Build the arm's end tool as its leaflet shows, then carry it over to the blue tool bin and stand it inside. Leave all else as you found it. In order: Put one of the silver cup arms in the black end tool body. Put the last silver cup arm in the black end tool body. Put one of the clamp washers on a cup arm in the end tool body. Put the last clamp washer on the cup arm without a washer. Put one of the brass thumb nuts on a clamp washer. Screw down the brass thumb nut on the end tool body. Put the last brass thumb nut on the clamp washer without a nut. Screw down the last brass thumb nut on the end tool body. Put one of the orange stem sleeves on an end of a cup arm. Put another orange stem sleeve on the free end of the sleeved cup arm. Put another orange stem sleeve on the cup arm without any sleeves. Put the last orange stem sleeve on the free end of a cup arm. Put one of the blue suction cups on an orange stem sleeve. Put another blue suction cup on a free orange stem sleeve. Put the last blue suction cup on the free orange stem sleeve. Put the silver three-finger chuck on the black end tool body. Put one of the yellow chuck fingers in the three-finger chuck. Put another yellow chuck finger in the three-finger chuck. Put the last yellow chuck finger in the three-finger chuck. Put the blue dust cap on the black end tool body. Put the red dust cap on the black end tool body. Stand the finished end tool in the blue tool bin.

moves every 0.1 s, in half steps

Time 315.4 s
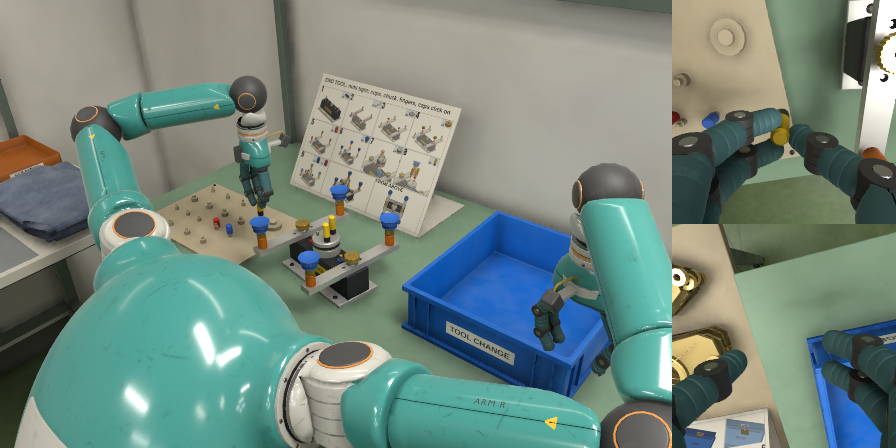C531 R572647408501600500439501579051t500466645i512534647m488534647e560612338 L454660542498600504549504413002t500511645i512490647m488493646e381614535

L598482424500560500500m500501500
L592482426500558500500
L585482430500554500500e595492516
L568484444500544500500e578486506
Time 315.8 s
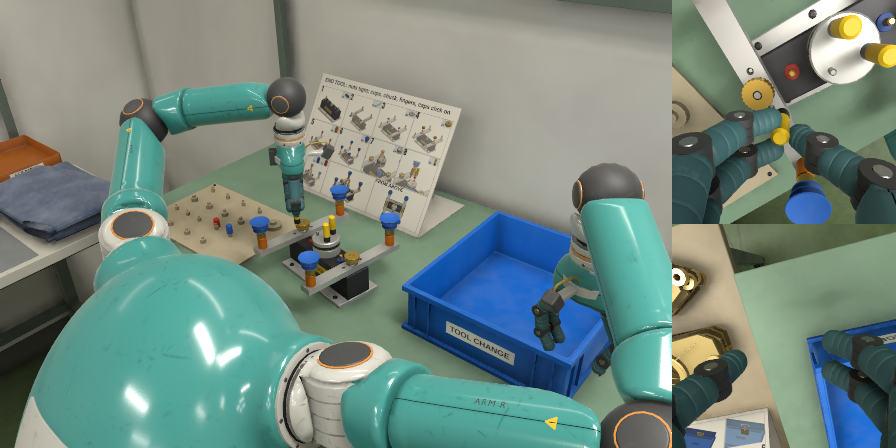C531 R572647408501600500439501579051t500466645i512534647m488534647e560612338 L474656526499600505507505400002t500511645i512490647m488493646e403613540

L550488462500532500500e559494503
L529492476499520498500e533500501
L515496486499510498500e516498500
L507498494
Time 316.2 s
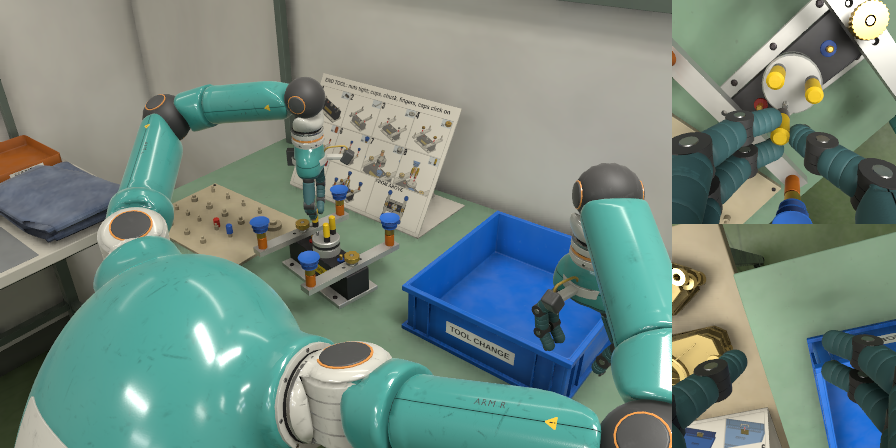C531 R572647408500600500439500579051t500466645i512534647m488534647e560612338 L481654520500600505490505401002t500511645i512490647m488493646e412612541

L501500498
L500500500500500500500
hold
L500500500
L500506500498500501500
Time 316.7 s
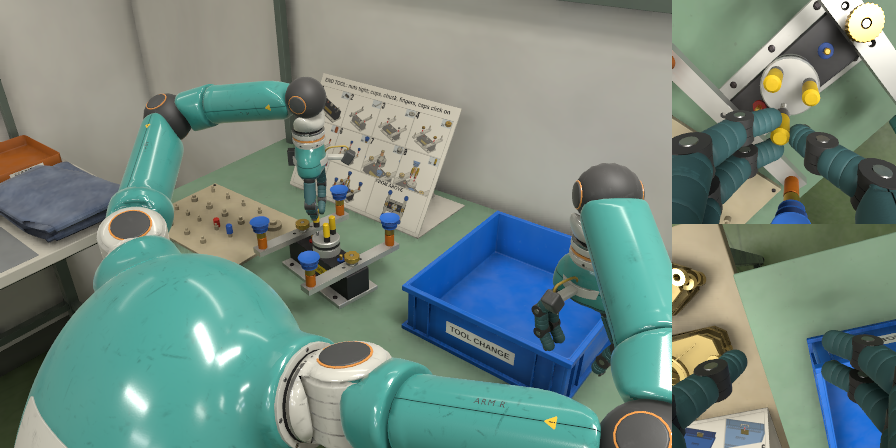C531 R572647408500600500439500579051t500466645i512534647m488534647e560612338 L482654520501600505489505401002t500511645i512490647m488493646e412612541

L501512502496500501500
L501514502
L500512500
L500512500
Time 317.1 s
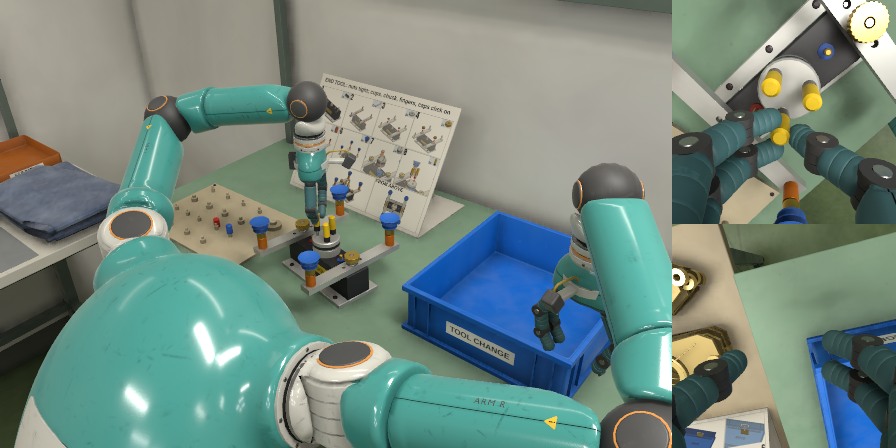C531 R572647408500600500439500579051t500466645i512534647m488534647e560612338 L482657520500600504489504401002t500511645i512490647m488493646e412613541

L501512502
hold
hold
hold
L500504500t500493497i500506498m500504498
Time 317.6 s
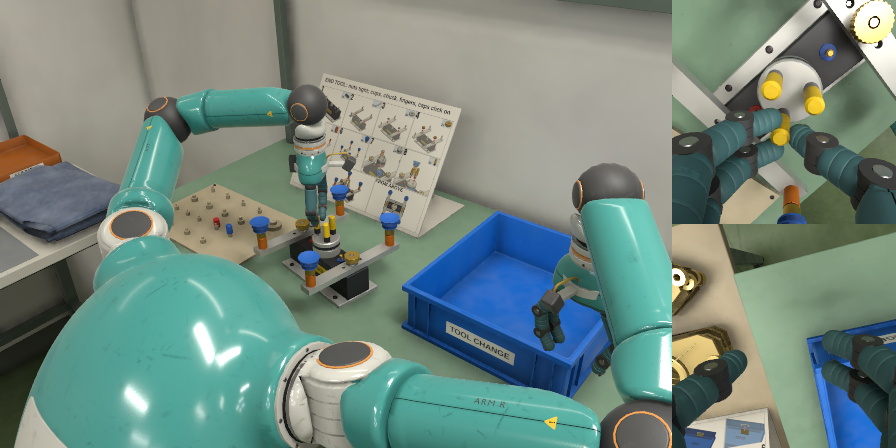C531 R572647408500600500439500579051t500466645i512534647m488534647e560612338 L482658520500600504489504401002t500511645i512490647m488493646e412614541

L500508500t500489495i500509497m500507497
L500510500t500489495i500509496m500507497
L500512500i500510496
L500514500
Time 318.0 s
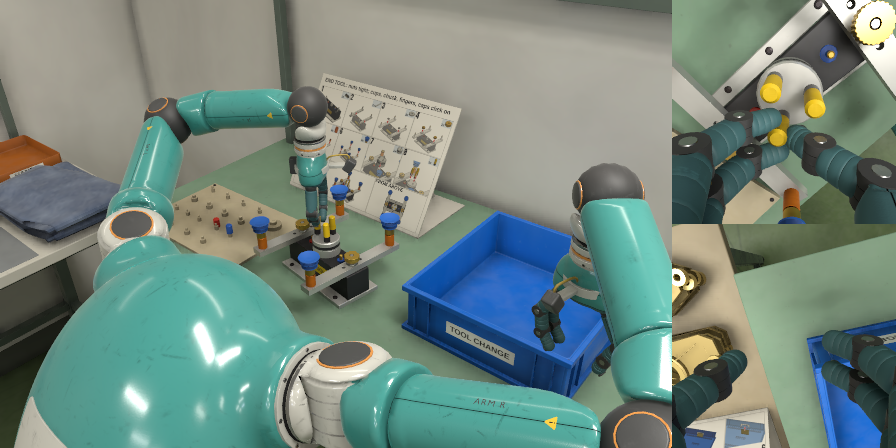C531 R572647408500600500439500579051t500466645i512534647m488534647e560612338 L482659520501600504489504401000t500509644i512490646m488497645e412614541

L498514501
L498512501
L498510501
hold
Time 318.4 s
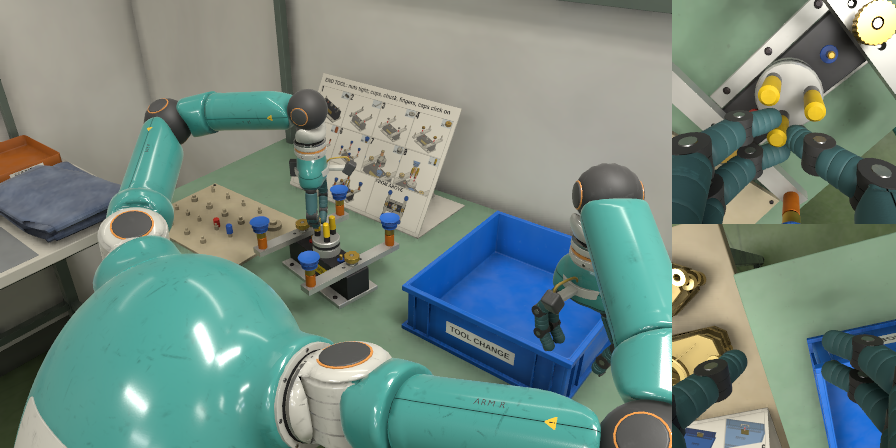C531 R572647408500600500439500579051t500466645i512534647m488534647e560612338 L482660520501600504489504401000t500508644i512490646m488497644e412615541

L499510502
L499512502
hold
hold
L501500502500500500500
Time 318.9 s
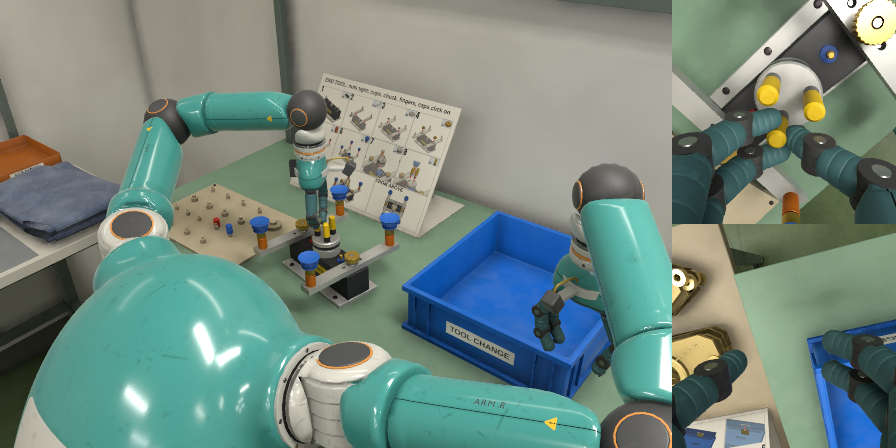C531 R572647408500600500439500579051t500466645i512534647m488534647e560612338 L482660520501600504489504401000t500508644i512490646m488497644e412615541

hold
hold
hold
L500500500
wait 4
Lt500493497i500508497m500501499
Lt500501500i500501499m500494501
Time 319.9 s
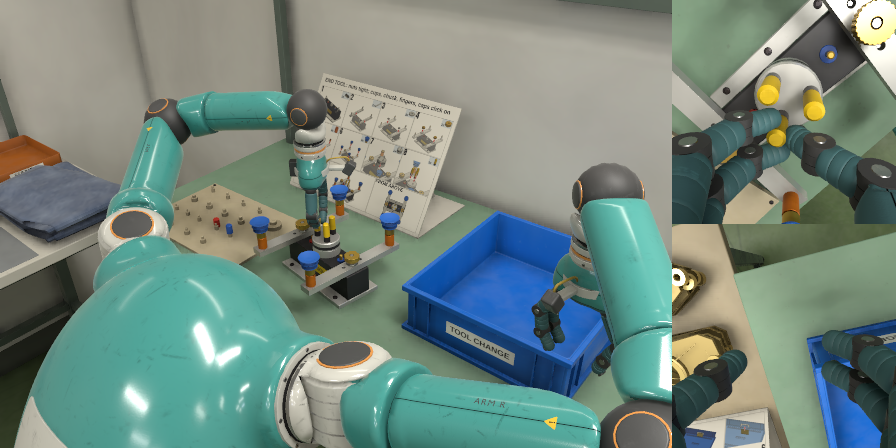C531 R572647408500600500439500579051t500466645i512534647m488534647e560612338 L482660520501600504489504401000t500508644i512490647m488497644e412615541

Lt500508501i500494500m500487502
Lt500510502i500493500m500486502
Lt500509501i500493500m500486502
hold
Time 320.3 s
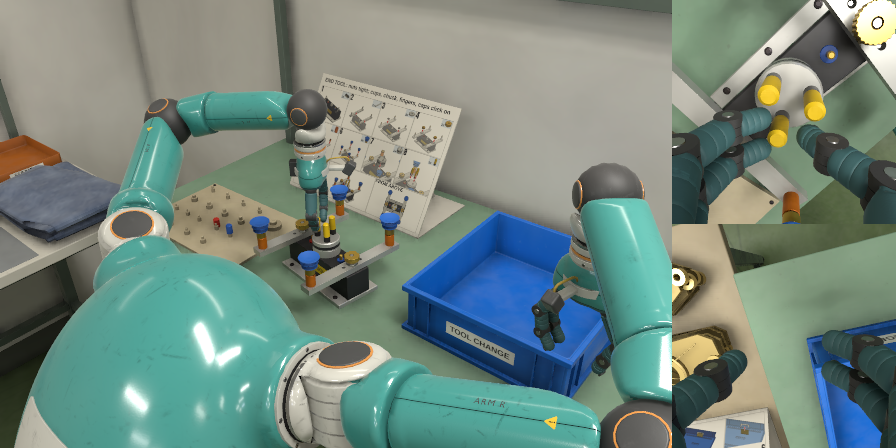C531 R572647408500600500439500579051t500466645i512534647m488534647e560612338 L482660520501600504489504401019t500518645i512483647m488482646e412615541

Lt500502500i500498500m500498500
hold
Li500501500
hold
L500494500
L498484501499500502500
L484474510
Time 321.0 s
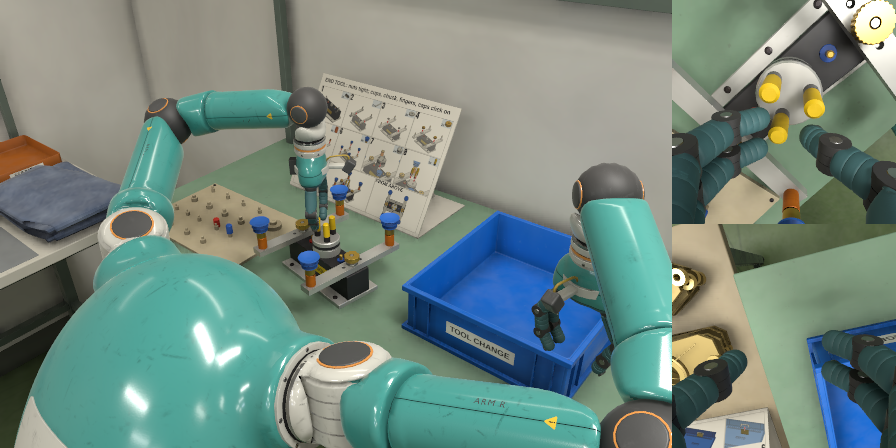C531 R572647408500600500439500579051t500466645i512534647m488534647e560612338 L482659520500600503489503401020t500519645i512482647m488482646e412614541

L467470525500498500500
L445486542500496500500
L425514553498494501500
L415532560498494501500
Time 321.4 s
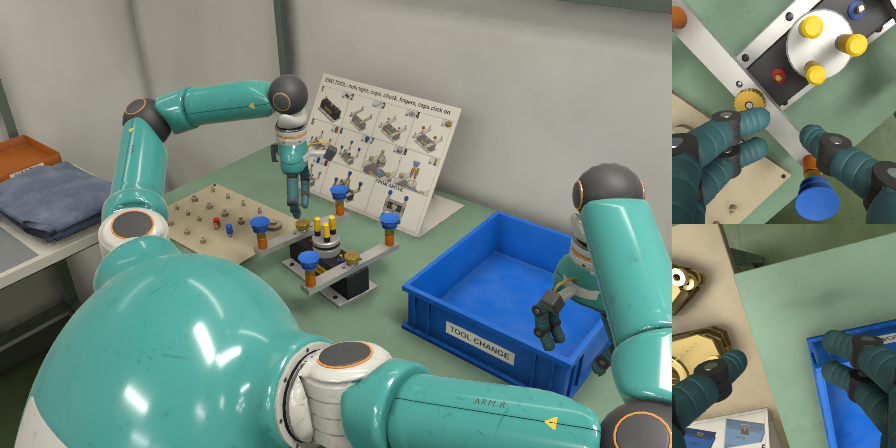C531 R572647408500600500439500579051t500466645i512534647m488534647e560612338 L471657528500600503492503400020t500519645i512482647m488482646e399614540

L411532561498494501500
L412534559498494501500
L413540561498494501500
L414542565498494501500
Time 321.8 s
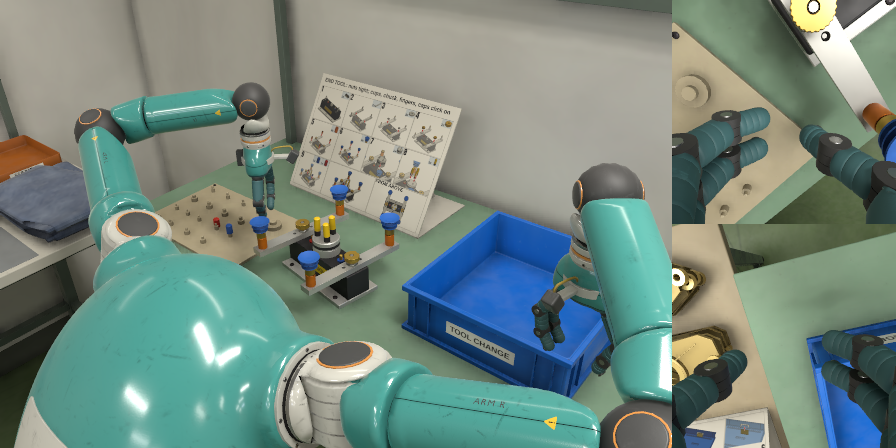C531 R572647408500600500439500579051t500466645i512534647m488534647e560612338 L451665541500600501496501400020t500519645i512482647m488482646e378616534

L413538569498494501500
L417538568500494500500
L423540562500494500500
L444540544
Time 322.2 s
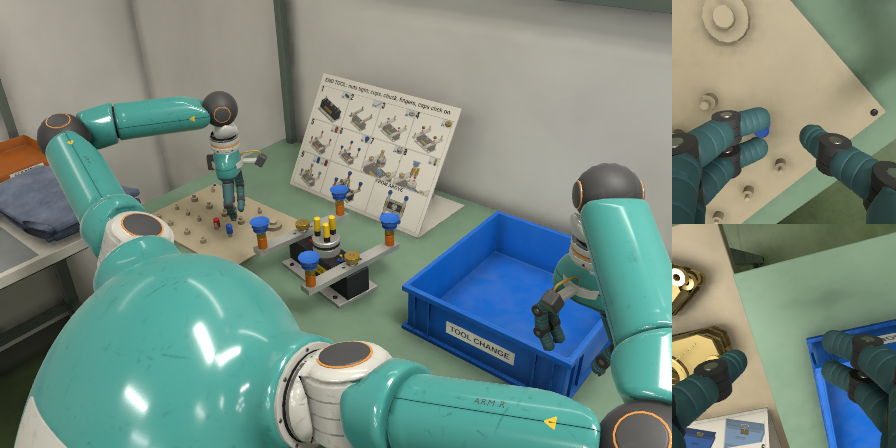C531 R572647408500600500439500579051t500466645i512534647m488534647e560612338 L433673556500600500501500400020t500519645i512482647m488482646e365614525

L467542525501498502500
L486536510501498502500
L496524501
L500510500
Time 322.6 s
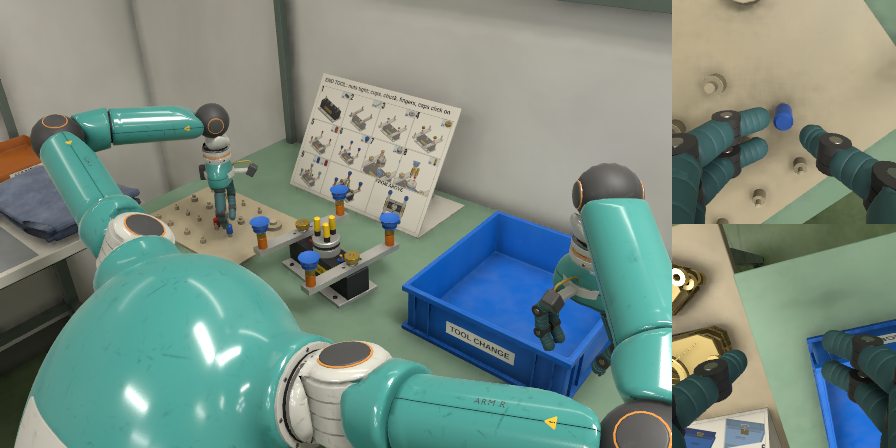C531 R572647408500600500439500579051t500466645i512534647m488534647e560612338 L429681559499600499502499400020t500519645i512482647m488482646e364614524

hold
hold
L501502498
L503508497
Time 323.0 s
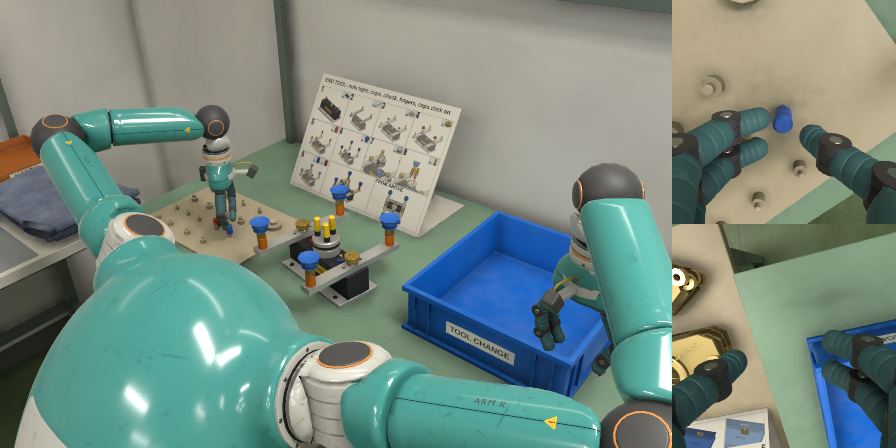C531 R572647408500600500439500579051t500466645i512534647m488534647e560612338 L429681559499600500502500400020t500519645i512482647m488482646e364614524

L505514497501500498500
L504516499
L498514501
L500510500
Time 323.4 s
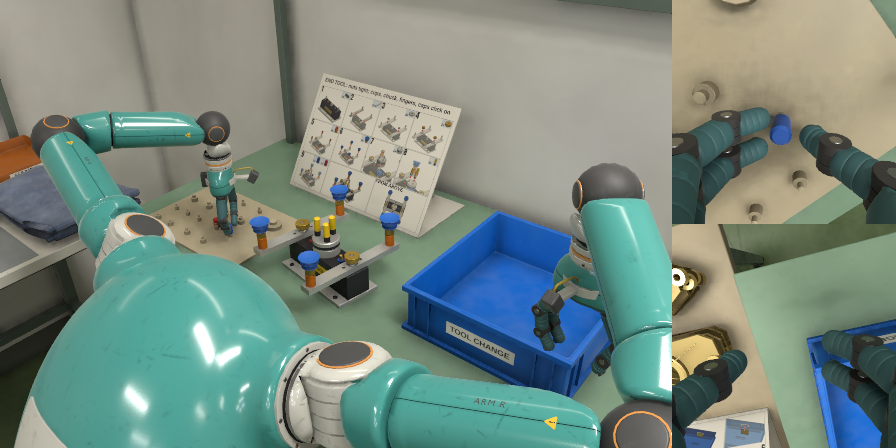C531 R572647408500600500439500579051t500466645i512534647m488534647e560612338 L429685559500600500502500400020t500519645i512482647m488482646e364614524

hold
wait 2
Lt500495500i500505500m500505500
hold
Lt500495500i500505500m500505500
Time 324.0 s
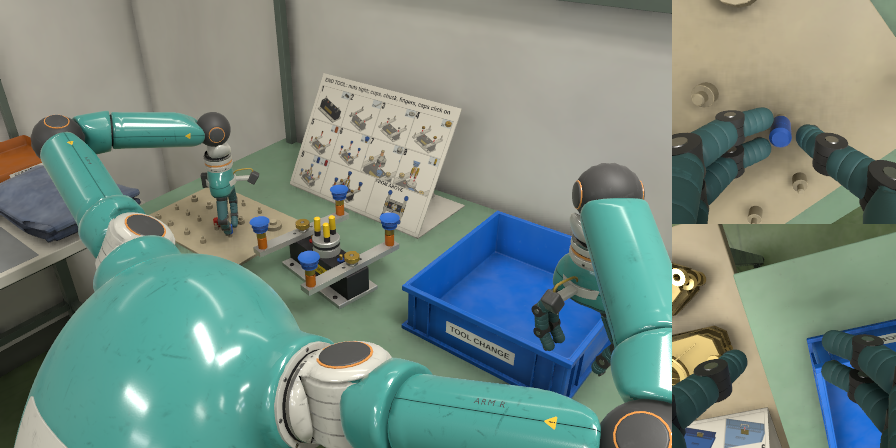C531 R572647408500600500439500579051t500466645i512534647m488534647e560612338 L429685559500600500502500400014t500516645i512486647m488485646e364614524

Lt500495500i500505500m500505500
Lt500495500i500505500m500505500
Lt500495500i500505500m500505500
Lt500498499i500502499m500501499
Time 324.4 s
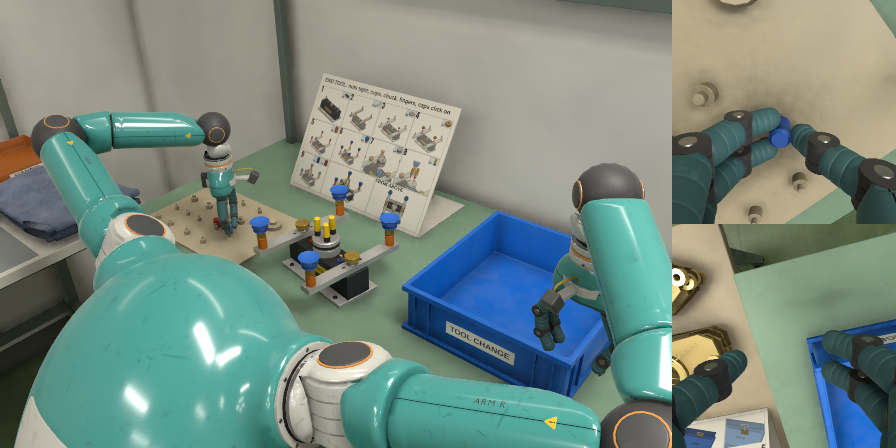C531 R572647408500600500439500579051t500466645i512534647m488534647e560612338 L429685559500600500502500400006t500512646i512489647m488488647e364614524

Lt500495497i500504498m500503498
hold
Lt500494498i500505498m500505499
Lm500504499
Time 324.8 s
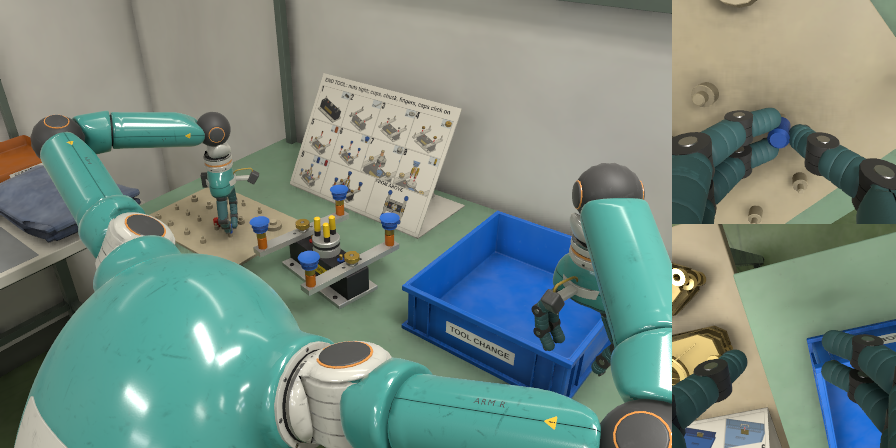C531 R572647408500600500439500579051t500466645i512534647m488534647e560612338 L429685559500600500502500400004t500511645i512490647m488489646e364614524

Lt500496499m500503499
L500498500m500502500
L500494500i500504498
L500482500m500502499
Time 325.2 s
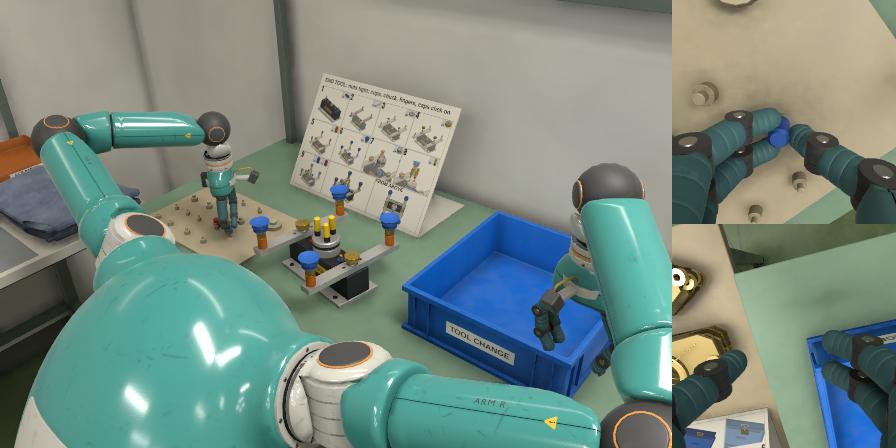C531 R572647408500600500439500579051t500466645i512534647m488534647e560612338 L429684559500600500502500400004t500511645i512490647m488489647e364614524

L500470500
L505452497
L512432491500502500500
L534426472500514500500
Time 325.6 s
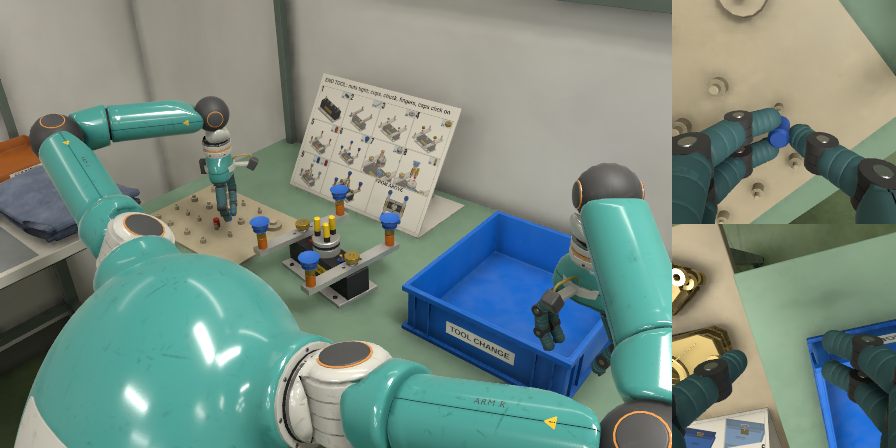C531 R572647408500600500439500579051t500466645i512534647m488534647e560612338 L431674558500600500502500400004t500511645i512490647m488489646e364613524

L565438447501532502500
L586452434501544502500m500503499
L591460430502546499500t500495498i500505499e565506543
L591462432502546499500m500504499e575496540
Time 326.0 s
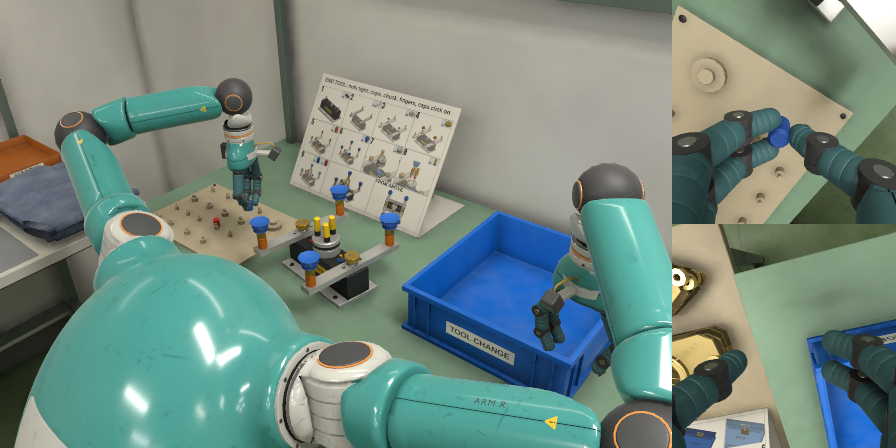C531 R572647408500600500439501579051t500466645i512534647m488534647e560612338 L447662545500600501473502404004t500511645i512490647m488489646e374615531

L592458434502548499500i500505498
L592458434500548500500
L590460432499546498500
L587460431501546498500
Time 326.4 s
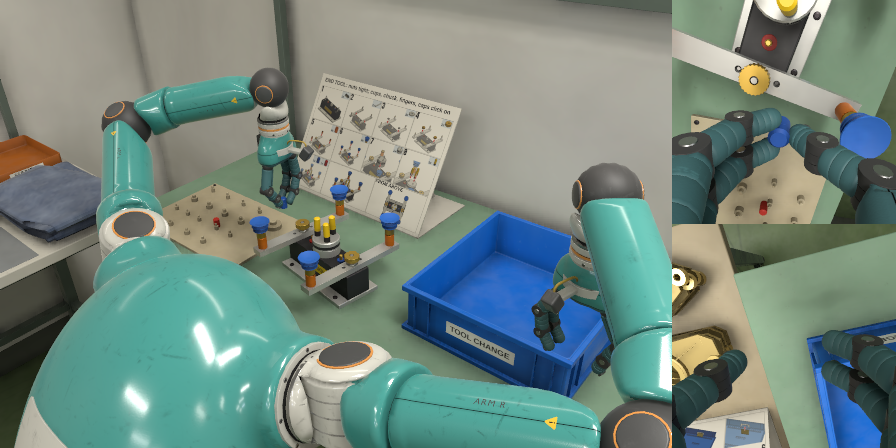C531 R572647408501600500439501579051t500466645i512534647m488534647e560612338 L467653530501600503441503419004t500511645i512490647m488490647e395614539

L587456429501548498500e604480509
L587464429499544498500
L586482434499538498500
L570522446501528498500
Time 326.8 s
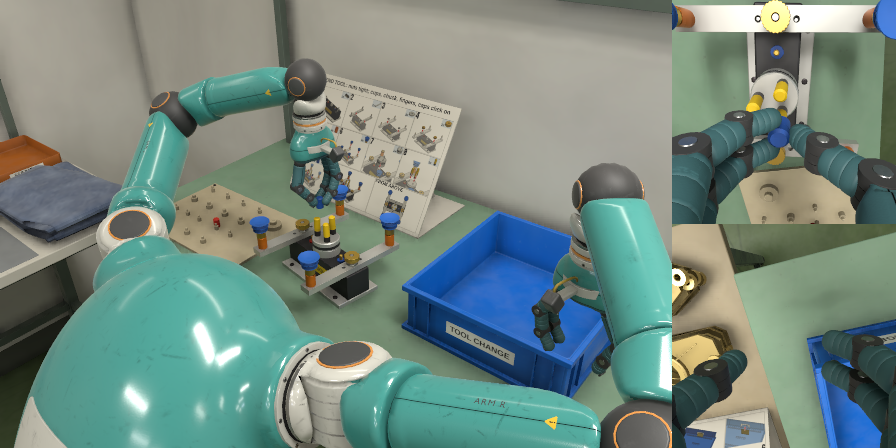C531 R572647408501600500439501579051t500466645i512534647m488534647e560612338 L486646515503600502418504443004t500511645i512490647m488490647e419611540

L543568466501514498500
L518588483
L506576492e500530508
L503552497e495518505
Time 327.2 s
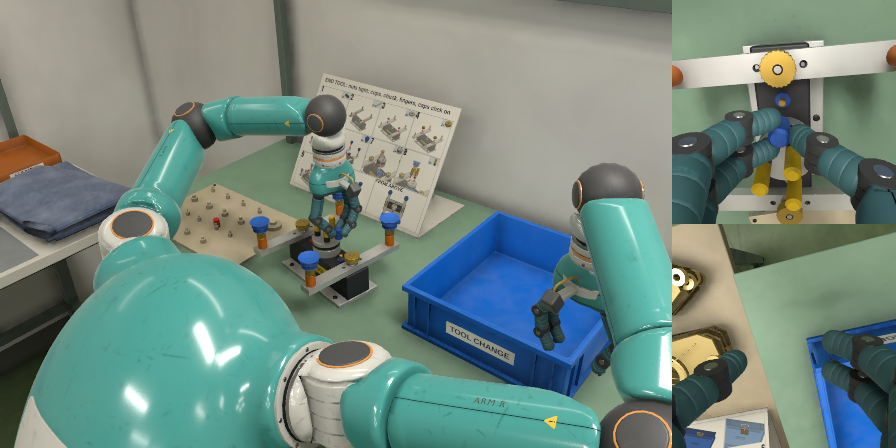C531 R572647408501600500439500579051t500466645i512534647m488534647e560611338 L492661510504600503414505448004t500511645i512490647m488490647e425618541

L502530499e497510503
L500516500
hold
hold
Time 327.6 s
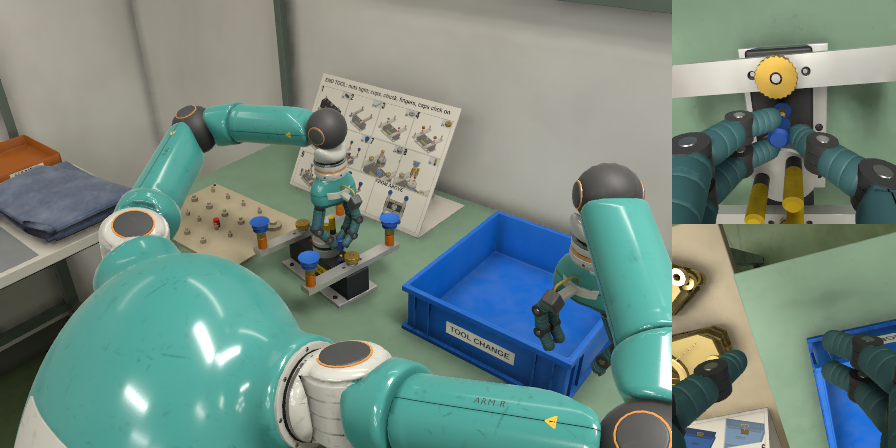C531 R572647408500600500439500579051t500466645i512534647m488534647e560611338 L493666510504600503415505448004t500511645i512490647m488490647e424619542

hold
L500506500
L501514498501500502500
L502516499
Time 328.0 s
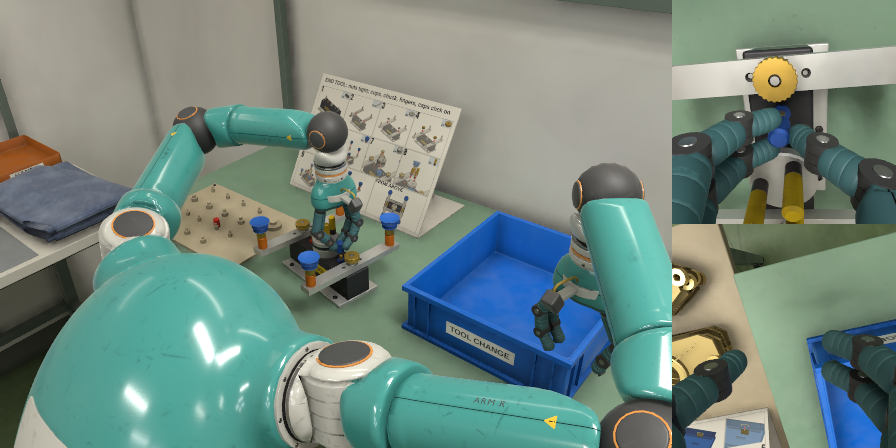C531 R572647408500600500439500579051t500466645i512534647m488534647e560611338 L493668509503600503414505448004t500511645i512490647m488490647e425620542

L500514500
L500514500
L500514500
hold
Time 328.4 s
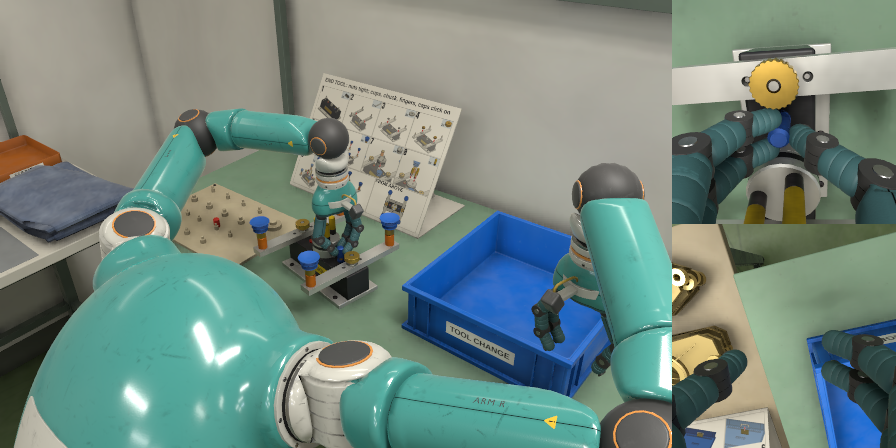C531 R572647408500600500439500579051t500466645i512534647m488534647e560611338 L493671510503600503415504448004t500511645i512490647m488490647e425621542

L500502500
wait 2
L500504500t500491496i500507497m500506497
L500508500t500487494i500511496m500510496
L500514500t500486494
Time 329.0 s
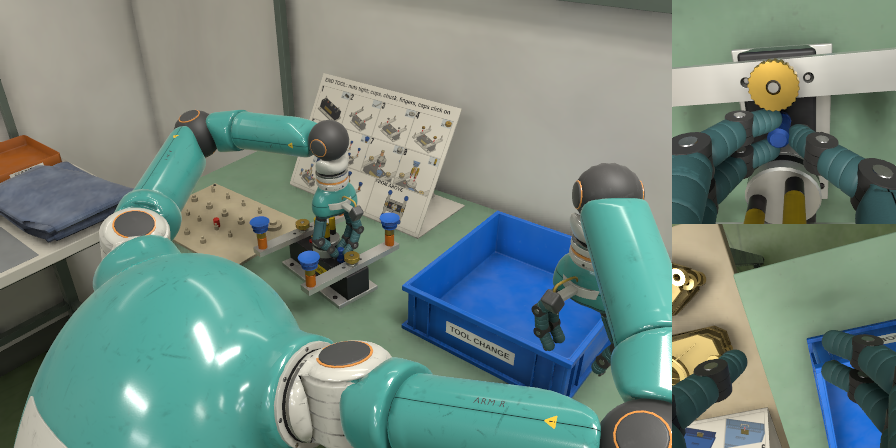C531 R572647408500600500439500579051t500466645i512534647m488534647e560611338 L493671510503600503415505448003t500511645i512490646m488490646e425622542

L500518500t500487494m500510496
L498522501
L499526502
hold
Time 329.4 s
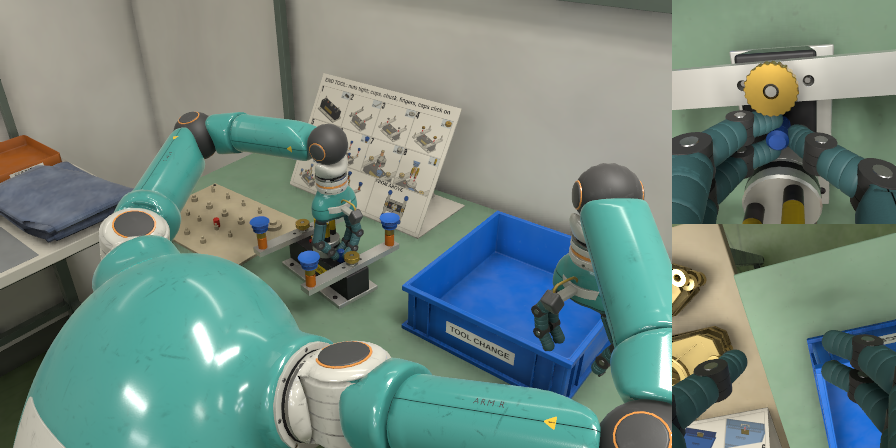C531 R572647408501600500439500579051t500466645i512534647m488534647e560611338 L493673509504600503415505448001t500510644i512491646m488491646e425623542

L501520502
hold
L499516502
L499518502
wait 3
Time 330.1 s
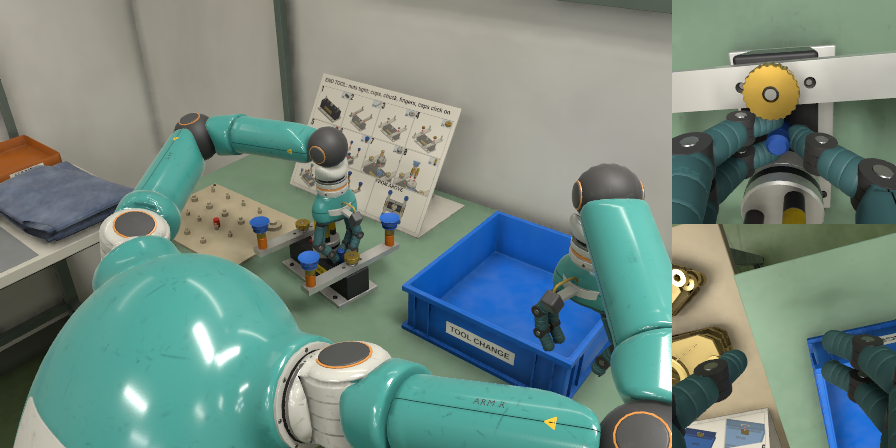C531 R572647408501600500439500579051t500466645i512534647m488534647e560611338 L493674509505600503414506448001t500510645i512492646m488492645e425623542

L501500502500500500500
hold
hold
hold
L500500500
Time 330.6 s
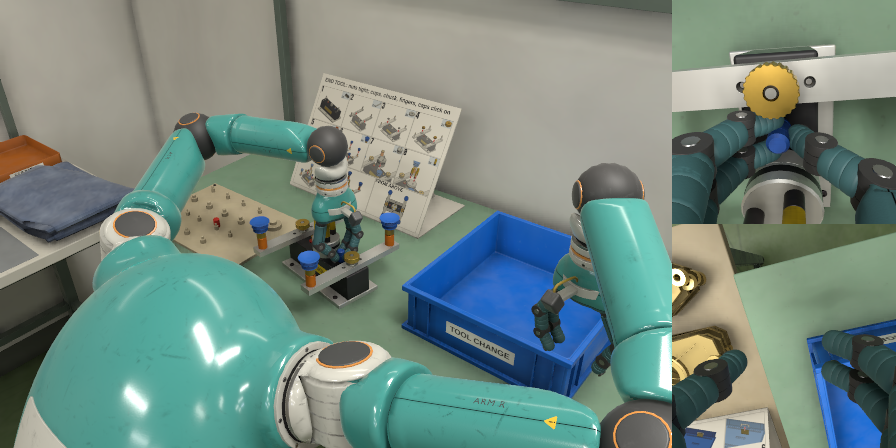C531 R572647408501600500439500579051t500466645i512534647m488534647e560611338 L493674509505600503414506449001t500510645i512492646m488492646e424623542

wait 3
Lt500491496i500507497m500506498
Lt500497499i500502499m500502499
Lt500501500i500499500m500499500
Lt500502500i500498500m500498500
Lt500503500i500497500m500497500
Lt500504500i500495500m500495500
Lt500506500i500492500m500492500
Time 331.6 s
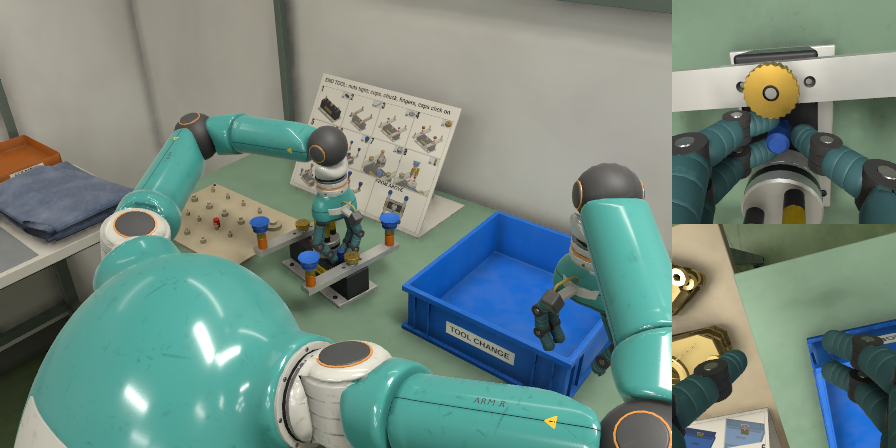C531 R572647408500600500439500579051t500466645i512534647m488534647e560611338 L493674509505600503414506448009t500514645i512488646m488488646e425623542

Li500492500m500492501
Li500495500m500496501
Li500499500
hold
Li500501500m500501500
L500498500
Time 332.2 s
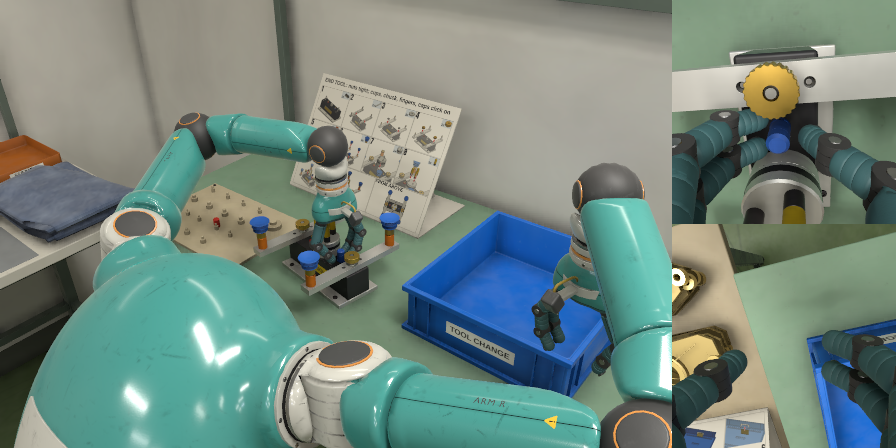C531 R572647408500600500439500579051t500466645i512534647m488534647e560611338 L493674509505600503414506448020t500519645i512482646m488482647e425623542

L500492500501500502500
L500478500
L502446499
L498416507500494500500
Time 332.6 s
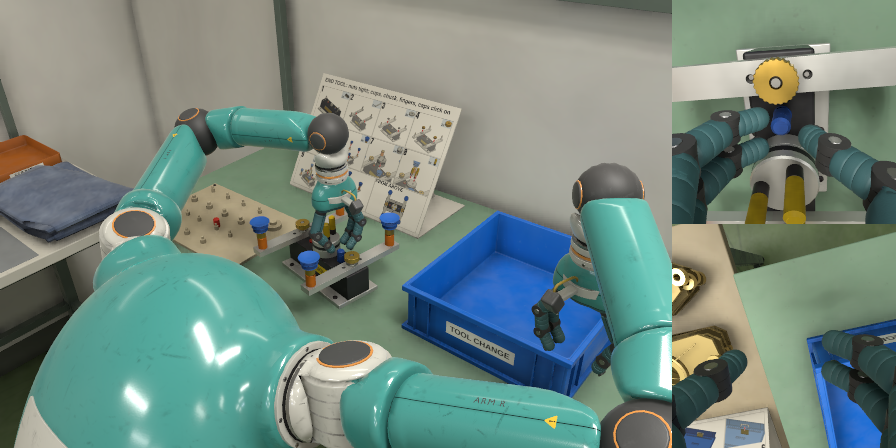C531 R572647408500600500439500579051t500466645i512534647m488534647e560611338 L493665510504600504415505448019t500519645i512482646m488482647e425621542

L479404520500478500500
L454416535499460502500
L431460552499446502500e423476500
L420506563499438502500e399492500
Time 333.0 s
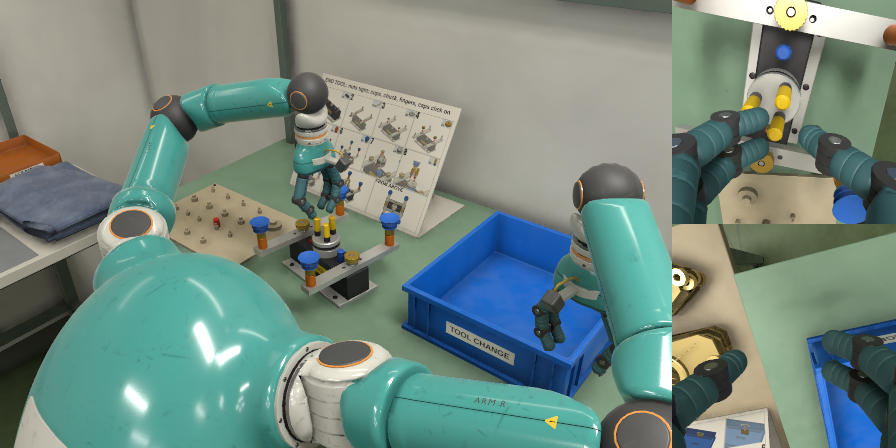C531 R572647408500600500439500579051t500466645i512534647m488534647e560611338 L484652517502600504432504427019t500519645i512482646m488482647e415613541

L419532569498434501500
L422542571498432501500
L421546569499432502500
L419546569499432502500
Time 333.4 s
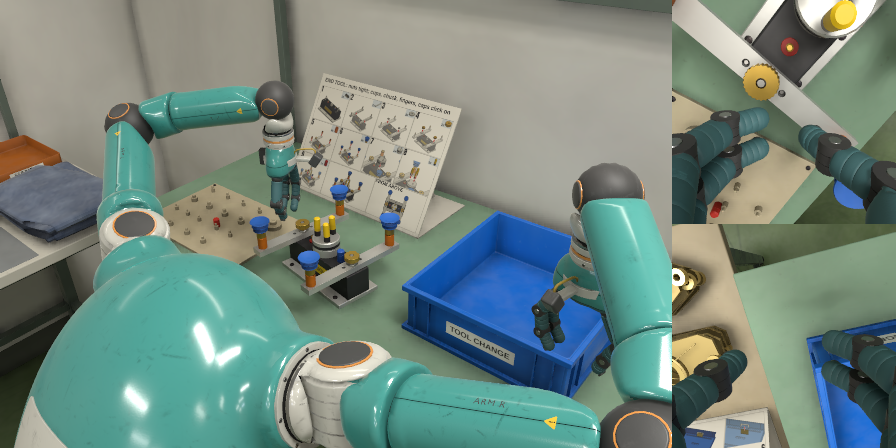C531 R572647408500600500439500579051t500466645i512534647m488534647e560612338 L464661534499600502482502402019t500519645i512482646m488482647e393615539

L418544572498432501500
L418542572500434500500
L420542571500434500500
L421546569500434500500
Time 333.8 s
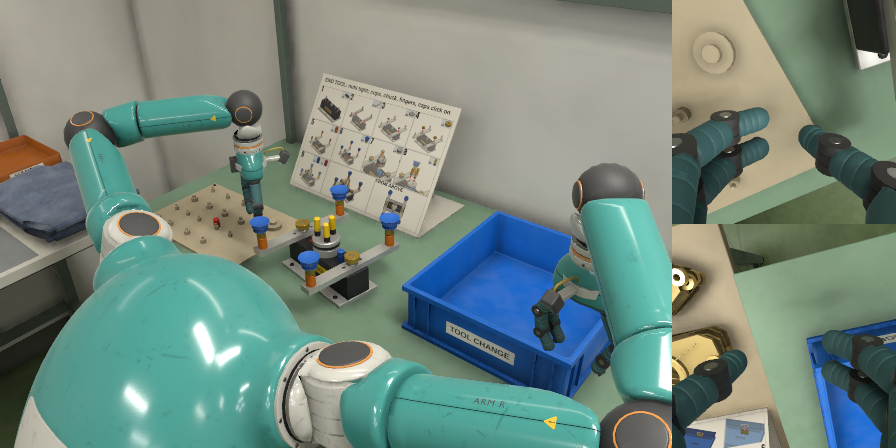C531 R572647408500600500439500579051t500466645i512534647m488534647e560612338 L448670547499600501527501404019t500519645i512482646m488482647e376616533

L421546567498432499500
L423542566499434498500
L424542564500436500500
L429540558500440500500
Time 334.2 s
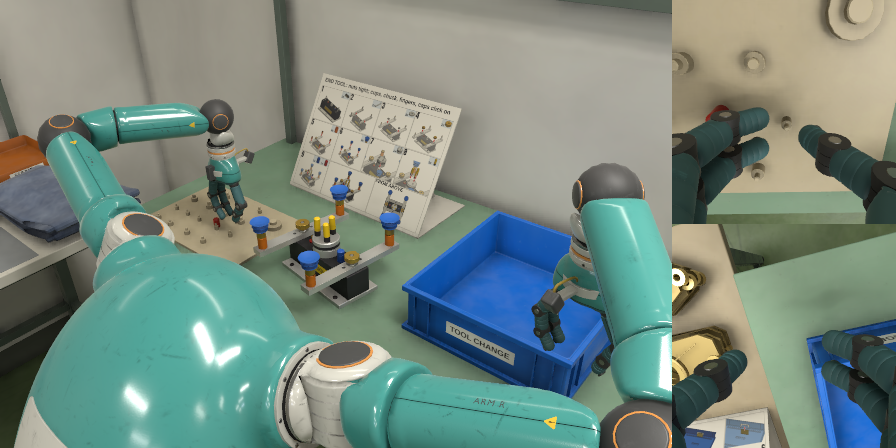C531 R572647408500600500439500579051t500466645i512534647m488534647e560612338 L431679562500600499570500429019t500519645i512482646m488482647e366615526

L445534548500454500500
L460524536500466500500
L477514521502480499500
L486506510502490499500
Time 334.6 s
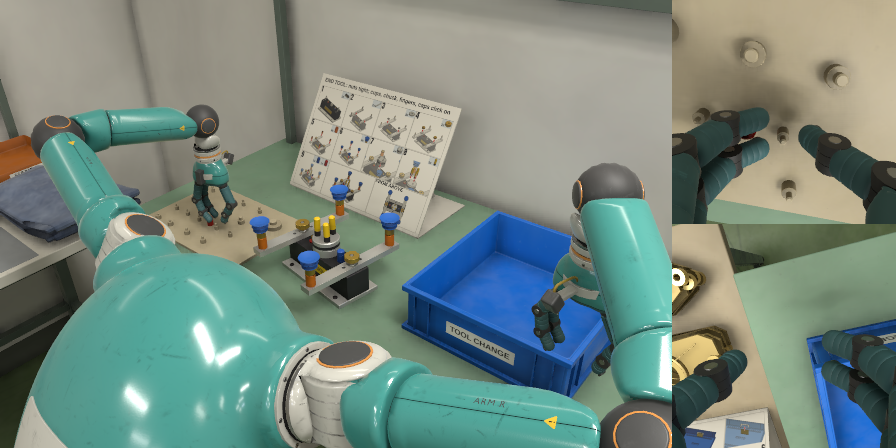C531 R572647408500600500439500579051t500466645i512534647m488534647e560612338 L421685570500600499587499451019t500519645i512482646m488482647e364615524

L495502503
hold
L502500499500500500500
hold
L500498500500498500500
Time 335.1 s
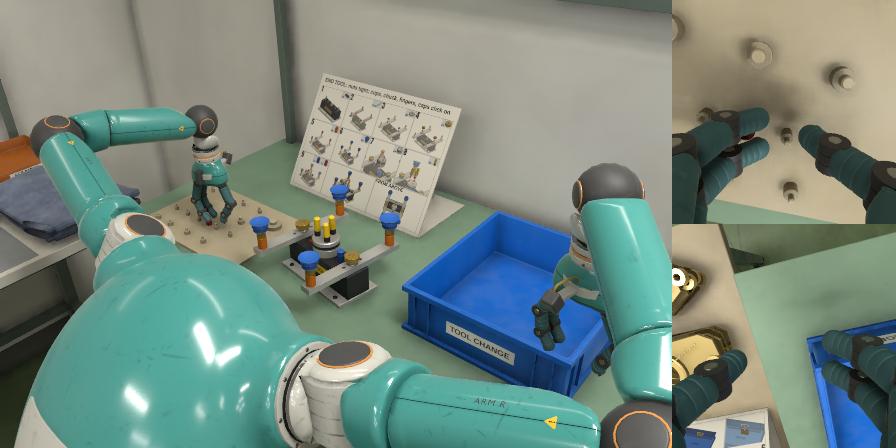C531 R572647408500600500439500579051t500466645i512534647m488534647e560612338 L421685570501600499588499452019t500519645i512482646m488482647e364615524

L500490500500494500500
L499482502500486500500
L497482505500470500500
L495486505500454500500
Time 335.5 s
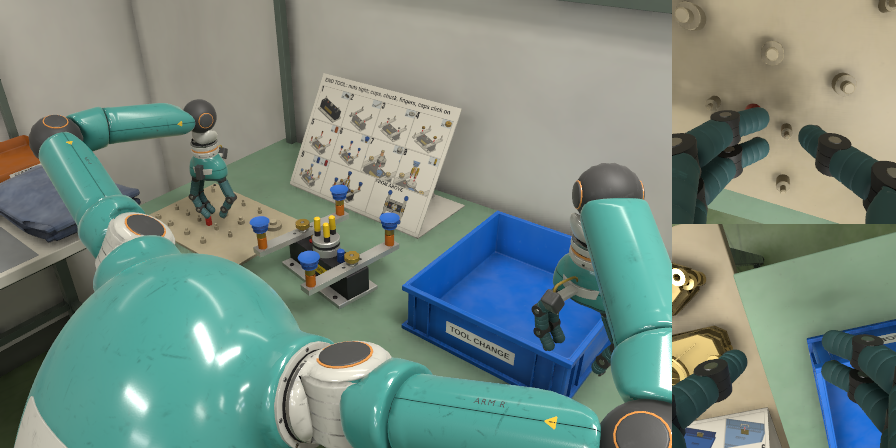C531 R572647408500600500439500579051t500466645i512534647m488534647e560612338 L420682571501600499595499468019t500519645i512482646m488482647e363614524

L491490506500444500500
L489490507501440502500
L489490505501440502500
L489492505500440500500
